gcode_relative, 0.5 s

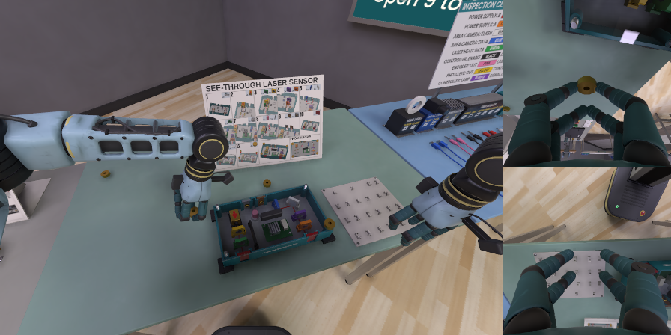R 329 -351 135, 1 0 -100, -24 97 0, 36, tips 19 -26 131, 19 26 131, -19 26 131, -19 -26 131. L 389 163 110, -18 37 -91, -91 -43 0, 21, tips 18 18 130, 19 -19 131, -19 -5 126, -19 6 126. Base. Head 0 47. Camera 133 -1 550, 68 0 -73, 0 -100 0

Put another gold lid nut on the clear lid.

T1 G91 G1 X14.4 Y63.1 Z-2.9 A0.9 B-1.9 C54.4 S36.3
T2 G91 G1 X28.7 Y-35.8 Z-12.5 A0.0 B0.1 C-5.0 S6.3
